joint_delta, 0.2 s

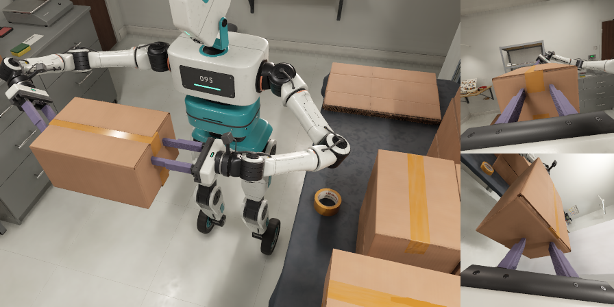R joints 87 70 -60 76 -45 78 -107, 545 -318 503, 39 81 -44, 69 6 72, 63. L joints 68 49 -55 97 -33 46 -63, 508 34 507, 10 -99 0, -99 -10 0, 64. Torso joints 402. Base. Camera 1102 537 1248, -63 -31 -71, -39 92 -6

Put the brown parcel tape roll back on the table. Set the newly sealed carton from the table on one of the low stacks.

R496491500512512495503501 L504491490511489477508499 B503500509
